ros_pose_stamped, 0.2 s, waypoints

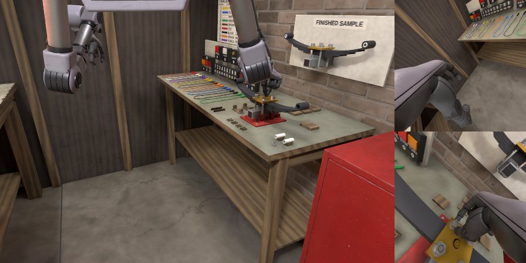R 483 -493 985, 0 1 -100, 55 -84 -1, 2, tips 12 34 124, 21 58 125, 5 45 63, -12 43 56, -28 40 51. L 440 299 1143, 0 0 -100, -100 1 0, 38, tips 15 -10 115, 24 -82 117, 5 -43 74, -11 -40 66, -27 -38 59. Base. Camera -770 -141 1353, 91 0 -41, -1 -100 -1
right_pose: {position: {x: 0.4828, y: -0.4926, z: 0.9853}, orientation: {x: -0.959, y: -0.284, z: -0.003, w: 0.007}}
right_gripper: {position: 0.0021}
right_thumb: {thumb_x: 0.0123, thumb_y: 0.0344, thumb_z: 0.1237}
right_index: {index_x: 0.0214, index_y: 0.0577, index_z: 0.1248}
right_middle: {middle_x: 0.0050, middle_y: 0.0452, middle_z: 0.0630}
right_ring: {ring_x: -0.0118, ring_y: 0.0430, ring_z: 0.0561}
right_little: {little_x: -0.0277, little_y: 0.0401, little_z: 0.0513}
left_pose: {position: {x: 0.4403, y: 0.2992, z: 1.1430}, orientation: {x: -0.705, y: 0.709, z: 0.000, w: 0.001}}
left_gripper: {position: 0.0379}
left_thumb: {thumb_x: 0.0155, thumb_y: -0.0100, thumb_z: 0.1149}
left_index: {index_x: 0.0240, index_y: -0.0824, index_z: 0.1167}
left_middle: {middle_x: 0.0050, middle_y: -0.0433, middle_z: 0.0739}
left_ring: {ring_x: -0.0113, ring_y: -0.0401, ring_z: 0.0659}
left_little: {little_x: -0.0271, little_y: -0.0379, little_z: 0.0590}
base: {forward: 0.0000, left: 0.0000, turn_left: 0.000}

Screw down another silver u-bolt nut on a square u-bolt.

right_pose: {position: {x: 0.4857, y: -0.4881, z: 0.9852}, orientation: {x: -1.000, y: -0.010, z: -0.005, w: 0.004}}
right_gripper: {position: 0.0000}
right_thumb: {thumb_x: 0.0175, thumb_y: 0.0435, thumb_z: 0.1212}
right_index: {index_x: 0.0204, index_y: 0.0501, index_z: 0.1221}
right_middle: {middle_x: 0.0050, middle_y: 0.0446, middle_z: 0.0637}
right_ring: {ring_x: -0.0116, ring_y: 0.0426, ring_z: 0.0567}
right_little: {little_x: -0.0277, little_y: 0.0401, little_z: 0.0508}
left_pose: {position: {x: 0.4410, y: 0.2995, z: 1.1434}, orientation: {x: -0.705, y: 0.709, z: 0.000, w: 0.001}}
left_gripper: {position: 0.0376}
left_thumb: {thumb_x: 0.0155, thumb_y: -0.0099, thumb_z: 0.1149}
left_index: {index_x: 0.0237, index_y: -0.0824, index_z: 0.1167}
left_middle: {middle_x: 0.0050, middle_y: -0.0431, middle_z: 0.0740}
left_ring: {ring_x: -0.0114, ring_y: -0.0400, ring_z: 0.0659}
left_little: {little_x: -0.0274, little_y: -0.0378, little_z: 0.0588}
base: {forward: 0.0000, left: -0.0002, turn_left: 0.000}
